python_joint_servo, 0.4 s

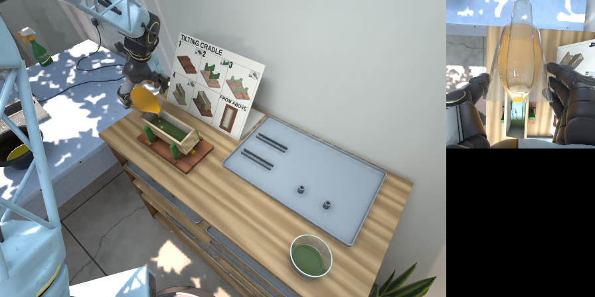R joints 22 25 4 104 24 41 18, 740 -148 215, 29 21 -93, 59 -81 0, 109, tips 0 -71 176, 30 56 178, 0 62 178, -30 59 178. Torso joints 516. Base. Camera -10 -266 756, 62 -13 -78, -25 -97 -4
arm.servo_j([0.384, 0.434, 0.064, 1.821, 0.425, 0.712, 0.308])
arm.gripper.move(0.109)
arm.move_thumb(0.000, -0.071, 0.176)
arm.move_index(0.030, 0.056, 0.178)
arm.move_middle(0.000, 0.062, 0.178)
arm.move_ring(-0.030, 0.059, 0.178)
torso.move(0.516)
base.move(0.000, 0.000, 0.000)

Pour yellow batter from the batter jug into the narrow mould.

arm.servo_j([0.402, 0.432, 0.077, 1.829, 0.448, 0.706, 0.282])
arm.gripper.move(0.094)
arm.move_thumb(0.000, -0.050, 0.177)
arm.move_index(0.030, 0.044, 0.177)
arm.move_middle(0.000, 0.052, 0.178)
arm.move_ring(-0.030, 0.046, 0.178)
